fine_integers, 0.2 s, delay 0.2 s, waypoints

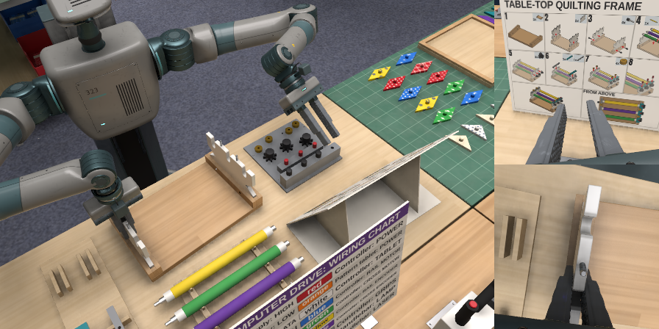R 521 -128 941, 0 -1 -100, -16 99 -1, 12. L 592 470 1033, 76 20 -62, 31 -95 8, 32. Base. Camera 1225 -96 1902, -59 28 -76, 49 87 -6
52105,-12787,94070,-2532,31305,-174,1194,59188,46991,103346,-27234,-4827,-13373,3229,0,0,0

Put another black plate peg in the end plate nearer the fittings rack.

52017,-12539,94144,-2588,31223,17,39,62497,48718,104367,-26155,-1894,-16377,3229,0,4,0
